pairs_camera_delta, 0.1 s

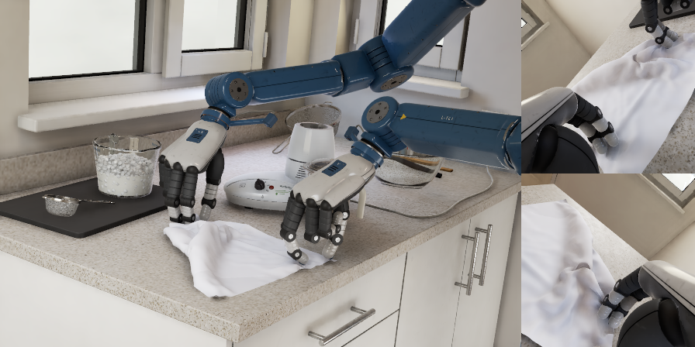R -134 88 1709, -8 97 25, -53 17 -83, 40, tips 22 36 177, 34 99 178, 9 96 178, -14 57 94, -30 55 85. L 101 145 1558, -7 96 25, 89 -5 45, 40, tips 22 -36 176, 34 -97 178, 9 -97 178, -14 -57 94, -30 -55 85. Camera 532, 8 -97 -24

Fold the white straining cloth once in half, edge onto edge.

R: position x=+3 y=+2 z=+7 rotation rx=+0.3 ry=+0.0 rz=-0.1 grip=-9 thumb thumb_x=+0 thumb_y=+5 thumb_z=+0 index index_x=+0 index_y=-4 index_z=+0 middle middle_x=+0 middle_y=-5 middle_z=+0 ring ring_x=+0 ring_y=+0 ring_z=+0 little little_x=+1 little_y=+0 little_z=+0 | L: position x=+5 y=+2 z=+3 rotation rx=+0.0 ry=+0.1 rz=-0.4 grip=-8 thumb thumb_x=+0 thumb_y=-4 thumb_z=+0 index index_x=+0 index_y=+5 index_z=+0 middle middle_x=+0 middle_y=+5 middle_z=+0 ring ring_x=-1 ring_y=+0 ring_z=+0 little little_x=+0 little_y=+0 little_z=+0
